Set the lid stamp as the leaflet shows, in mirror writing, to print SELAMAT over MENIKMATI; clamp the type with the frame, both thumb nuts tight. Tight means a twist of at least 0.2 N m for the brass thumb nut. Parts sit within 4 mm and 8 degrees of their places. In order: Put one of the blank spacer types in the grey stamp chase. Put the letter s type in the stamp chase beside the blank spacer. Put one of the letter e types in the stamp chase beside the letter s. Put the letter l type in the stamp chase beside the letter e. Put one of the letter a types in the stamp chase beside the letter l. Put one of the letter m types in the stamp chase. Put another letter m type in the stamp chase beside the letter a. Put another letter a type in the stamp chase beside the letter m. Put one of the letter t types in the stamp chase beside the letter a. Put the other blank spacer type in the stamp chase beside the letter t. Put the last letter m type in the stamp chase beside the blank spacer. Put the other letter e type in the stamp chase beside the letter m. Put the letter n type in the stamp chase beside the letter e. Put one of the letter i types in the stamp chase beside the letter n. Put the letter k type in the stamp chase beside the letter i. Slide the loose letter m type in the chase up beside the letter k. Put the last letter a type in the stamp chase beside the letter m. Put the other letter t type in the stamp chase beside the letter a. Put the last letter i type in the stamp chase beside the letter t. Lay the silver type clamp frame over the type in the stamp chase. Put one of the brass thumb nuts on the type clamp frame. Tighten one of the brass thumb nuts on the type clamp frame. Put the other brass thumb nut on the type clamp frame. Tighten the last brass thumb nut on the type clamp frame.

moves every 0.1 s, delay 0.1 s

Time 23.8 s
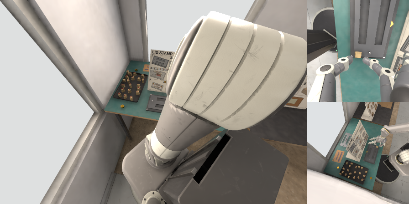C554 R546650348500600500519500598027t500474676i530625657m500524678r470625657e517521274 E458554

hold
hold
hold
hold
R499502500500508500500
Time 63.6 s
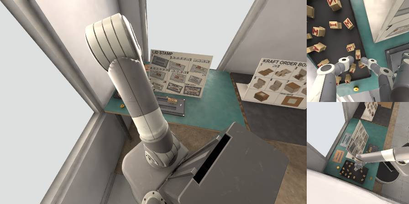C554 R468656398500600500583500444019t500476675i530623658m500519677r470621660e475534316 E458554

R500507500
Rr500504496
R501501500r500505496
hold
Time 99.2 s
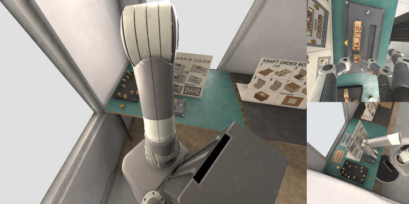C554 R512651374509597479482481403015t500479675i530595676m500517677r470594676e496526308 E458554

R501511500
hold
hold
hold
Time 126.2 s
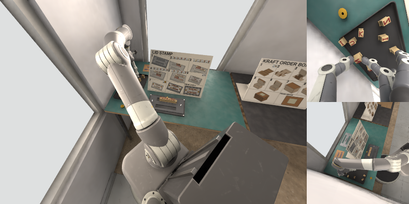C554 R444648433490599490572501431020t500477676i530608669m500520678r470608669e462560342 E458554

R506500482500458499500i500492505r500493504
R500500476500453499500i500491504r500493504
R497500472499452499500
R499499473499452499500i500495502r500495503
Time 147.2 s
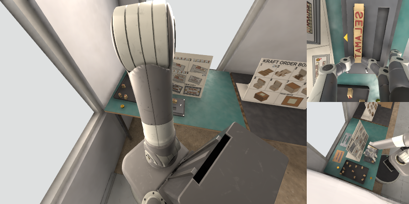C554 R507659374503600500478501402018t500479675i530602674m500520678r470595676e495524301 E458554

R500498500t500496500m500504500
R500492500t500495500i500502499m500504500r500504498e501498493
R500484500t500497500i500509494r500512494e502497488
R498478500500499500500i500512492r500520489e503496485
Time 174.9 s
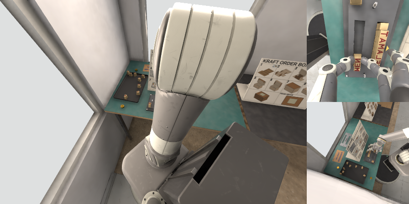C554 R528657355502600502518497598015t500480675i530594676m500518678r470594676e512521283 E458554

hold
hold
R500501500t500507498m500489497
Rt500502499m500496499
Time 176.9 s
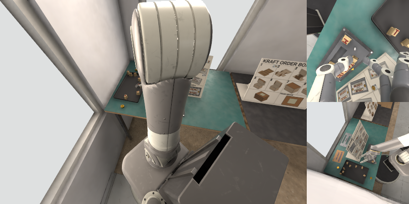C554 R492648378510599506443501582028t500473676i530619662m500524678r470620661e498523296 E458554

R461501556502487500500i500503497r500503497
R466499558i500503497
R470500560i500504497r500505496
R475500560501500501500r500503497
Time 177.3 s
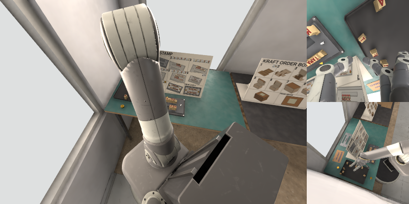C554 R475648402511599509429501571028t500473676i530616664m500524678r470619662e482531315 E458554

R482501553
R488503543i500505496r500505496
R494505528i500505496r500503497
R497506516
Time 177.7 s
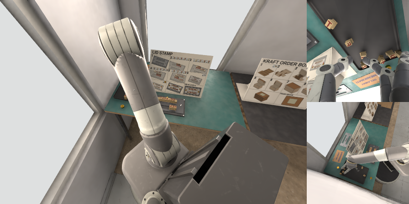C554 R467650424510599509429501571028t500473676i530622659m500524678r470621660e475541328 E458554

R500504508r500505496
R501501503i500502498r500503497
hold
Rr500505496
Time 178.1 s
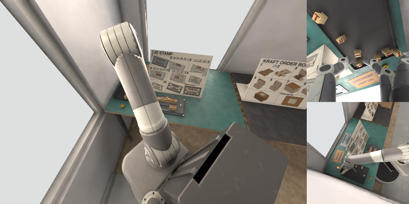C554 R467651426510599510429500571028t500473676i530623659m500524678r470620661e475542330 E458554

Rr500503497
Ri500503497
Rr500505496
Rr500505496
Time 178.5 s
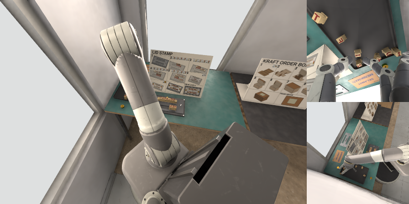C554 R467651426510599510429500571028t500473676i530623659m500524678r470618662e475542330 E458554

R500501500
R500505499r500504496
R500510499r500502498
R500513500
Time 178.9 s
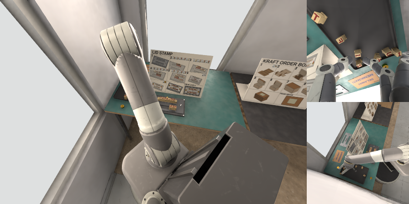C554 R467652426510599510429500571028t500473676i530622659m500524678r470624658e475543331 E458554

R501515500
R501513500
R500509500
R499504500
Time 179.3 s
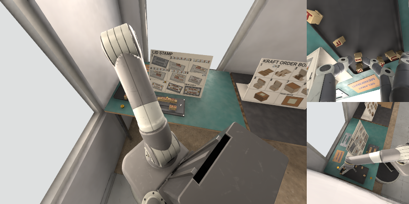C554 R467658426510599510429500571028t500473676i530622659m500524678r470625657e474544332 E458554

R500501499
hold
hold
R500501500t500504500i500502498m500495500
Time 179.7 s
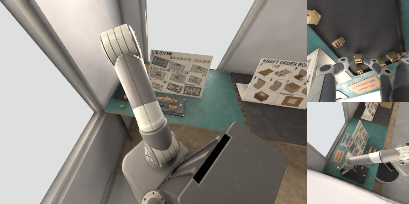C554 R467659426510599510429500571028t500473676i530622659m500524678r470625657e474544332 E458554

Rt500505500
R500500500m500495500
Rt500505500m500495500
R500498500t500505500m500495500
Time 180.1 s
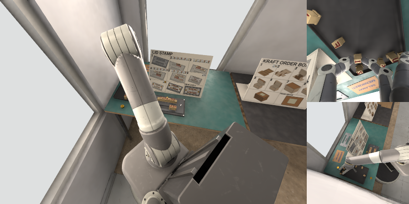C554 R467659426510599510429500571019t500477676i530621660m500520678r470625657e474544332 E458554

R500497500t500501500m500497499
R500490500t500504498i500501499m500491496r500496503
R500482500t500507497i500497503m500486494r500493506
R500475498t500509496i500493506m500485494r500493506
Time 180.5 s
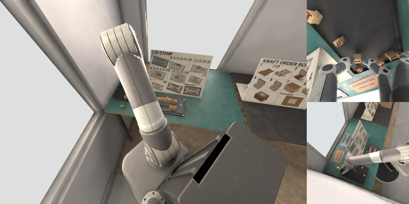C554 R467655426510599510429500571016t500478676i530620661m500518678r470621660e475543331 E458554

R501473495t500510497i500492506r500492506
R504481484i500492506r500492506
R507491472t500509497i500493505r500492506
R511497457i500493504r500492505
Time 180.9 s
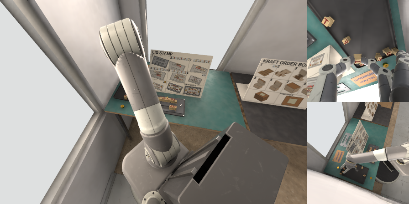C554 R469647419510599511429499571015t500479676i530611668m500518678r470612667e478537323 E458554

R515499445499500499500i500496503r500492505
R519499438i500496502r500492505
R523500437499501500500i500496502r500492505
R528500438498510499500i500499500r500493504
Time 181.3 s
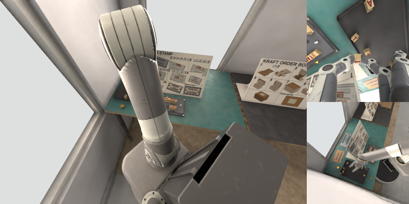C554 R477646393510599511429499571015t500479675i530603673m500518678r470603673e489526304 E458554

R533500440497521498500
R540500445496535498500
R547500452495546498500
R553500461494547498500
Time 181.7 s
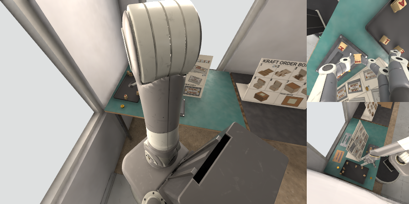C554 R494646369514599501471503596015t500479675i530600675m500518678r470598675e503521289 E458554

R556500469494542499500
R552500478495529499500
R544502485497516499500
R530509493498508499500
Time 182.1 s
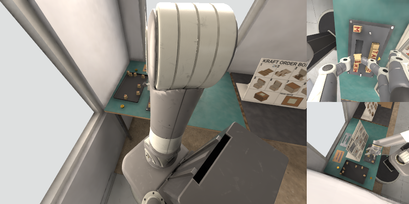C554 R516647357512599489516509598015t500479675i530600675m500518678r470598675e509521285 E458554

R518516497499503499500
R507517500
R502514500
R500508500
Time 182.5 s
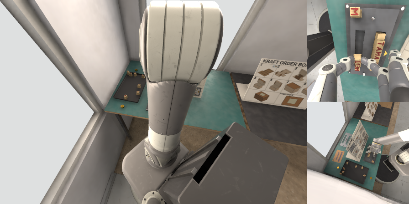C554 R521654357512598487519510598015t500479675i530600675m500518678r470598675e506521291 E458554

hold
hold
hold
hold
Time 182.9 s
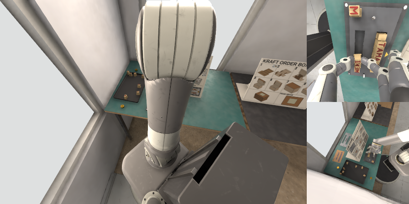C554 R521654357512598488519510598015t500479675i530600675m500518678r470598675e506522291 E458554

R500500500500507497500
R501501501499512495500
R500502501499508496500
R500503501
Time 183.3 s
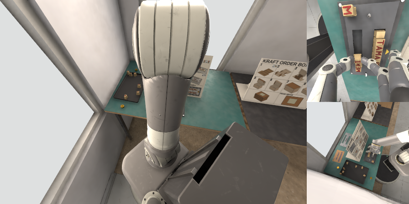C554 R521655357516598485530510595015t500479675i530600675m500518678r470598675e504522293 E458554

R501503500
R501503500
R502503499503500499500
R502503498506500499500
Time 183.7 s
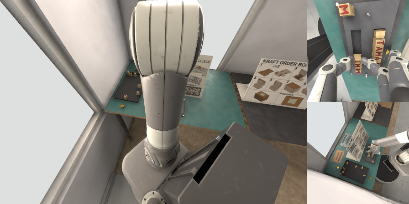C554 R522656357516598487530508595015t500479675i530601675m500518678r470598675e504522293 E458554

R502503496507500499500
R503503497507500499500
R502502498505500499500
R502501498
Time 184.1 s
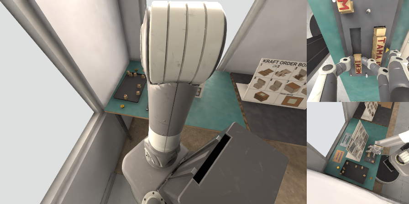C554 R523658356518598496530498595015t500479675i530601675m500518678r470598675e508521288 E458554

hold
hold
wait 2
Rt500505499i500504498m500493498
R500501500t500501500i500501500m500499500
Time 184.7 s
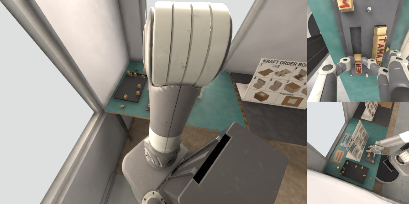C554 R523658356518598496530498595015t500479676i530601675m500518678r470598675e508521287 E458554

R500500500t500498500m500501500
Rt500497500m500503500
R500499500t500496500m500503500
R500497500t500496500i500503498m500504500r500502499
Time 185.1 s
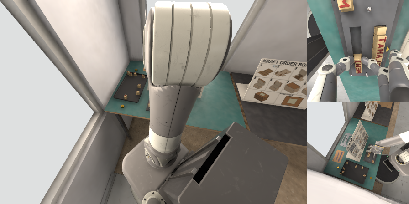C554 R523658356518598496530498595020t500477676i530599676m500520678r470598675e508521287 E458554

R500491500i500513492r500513492
R499484500i500519487m500503500r500519488
R496480501501498500500i500516489r500520487
R492481503500495500500i500516488r500514489
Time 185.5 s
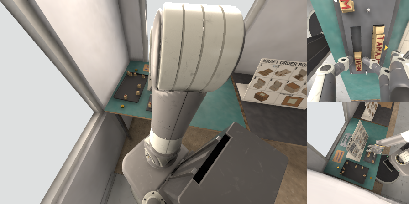C554 R523653356518598497530498595027t500474676i530610669m500524678r470612667e512521281 E458554

R481488507499489501500r500508493
R469496511499482501500r500505496
R458500517500473502500r500503497
R450500523500467503500i500505496r500505496
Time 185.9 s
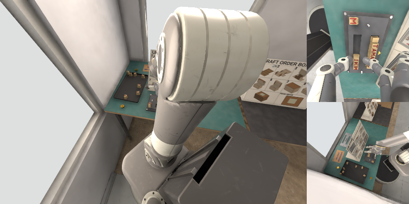C554 R512648360517599501508498600028t500473676i530620661m500525678r470621660e511521282 E458554

R447500529499463503500
R447500534499460503500
R450500537499459503500
R454500540499459503500
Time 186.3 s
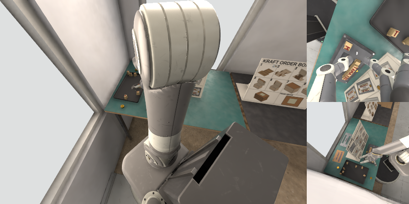C554 R486648375510599507445499584028t500473676i530625657m500525678r470624657e499522292 E458554

R460500543498460503500
R465500545498461503500
R470500548498462503500
R474500550498463502500
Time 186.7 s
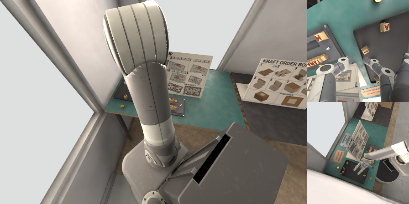C554 R471648392503600507410500544028t500473676i530625657m500525678r470624657e487527308 E458554

R477500553498463501500
R480500558498461501500
R484501562498460501500
R489501561498463500500
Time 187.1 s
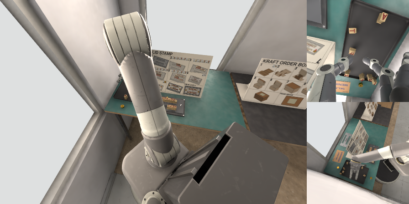C554 R461648416500600503401500486028t500473676i530625657m500525678r470624657e481539329 E458554

R493501556499467500500
R496502548499473500500
R499504538500479500500
R500506524501487500500
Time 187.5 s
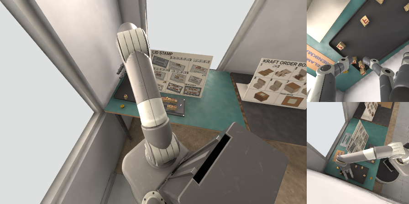C554 R457649438500600499418499442028t500473676i530625657m500525678r470624657e481555348 E458554

R501506512501494500500
R500503505501498500500
hold
hold
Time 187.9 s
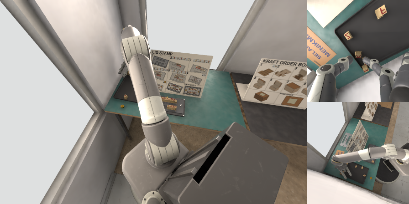C554 R457651443500600499424500435028t500473676i530625657m500525678r470624657e481558351 E458554

hold
hold
R499502500500493500500
R497505500500487499500
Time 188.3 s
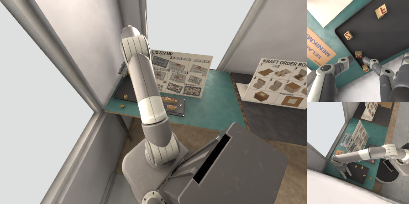C554 R457651443500600500425500434028t500473676i530625657m500525678r470624657e481558351 E458554

R498507500500490499500
R499509500
R501511500
R501513500
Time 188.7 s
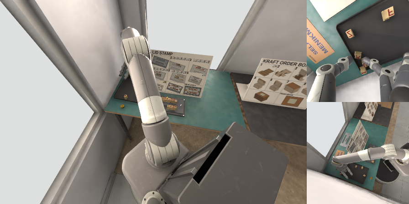C554 R456655443501600500433500425028t500473676i530625657m500525678r470624657e481560352 E458554

R500511500
R500508500
hold
hold
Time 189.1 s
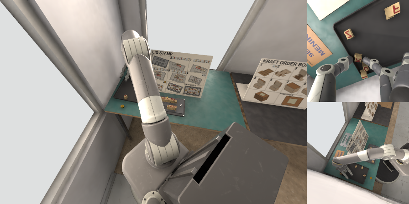C554 R457659443501600500433500425028t500473676i530625657m500525678r470624657e481561352 E458554

hold
hold
R500501500t500504500m500495500
Rt500505500m500494500
Rt500505500m500494500
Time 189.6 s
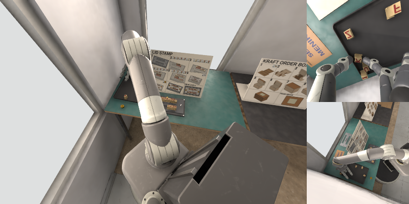C554 R457659443501600500433500426024t500475676i530625657m500523678r470624657e481561352 E458554

R500499500t500505500m500494500
R500498500t500505500m500494500
R500497500t500502499i500499501m500495498r500499500
R500491500t500505497i500496504m500490495r500496503
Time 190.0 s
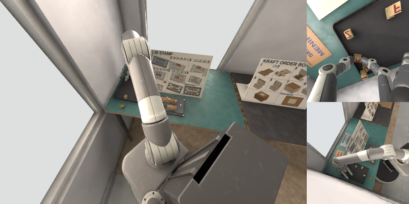C554 R457659443501600500433500426017t500479676i530625657m500519680r470624657e481561352 E458554

R500483500t500509496i500493506m500484493r500493506
R500476498i500492507m500485494r500492506
R500474496500502500500t500510497i500490508r500492506
R500480487500508500500i500493505r500492506
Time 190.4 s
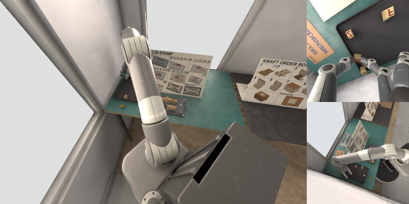C554 R457649443500600500432500426015t500479675i530615665m500517678r470615664e481557350 E458554

R500490475500514500500i500494504r500492505
R501496461501522499500t500509497i500496503r500492505
R503498450501530499500i500495503r500492505
R507499441500537499500r500492505e496466454
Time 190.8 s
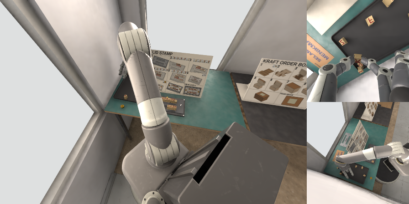C554 R457647430501600501415502447015t500479676i530610669m500517678r470607670e481544336 E458554

R512499438499541498500i500498501r500492505
R517499438499543498500i500497502r500492504
R523500439499544498500
R529500442498545498500
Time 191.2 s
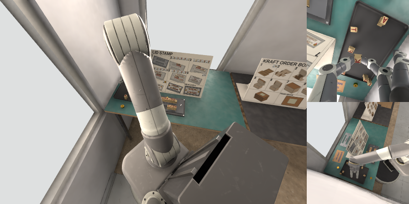C554 R465646399503600500401503516015t500479676i530604672m500517678r470597675e484531315 E458554

R534500445498545498500i500499500r500497501
R540499450498545498500
R545499453497546498500
R550500458497545499500i500497501
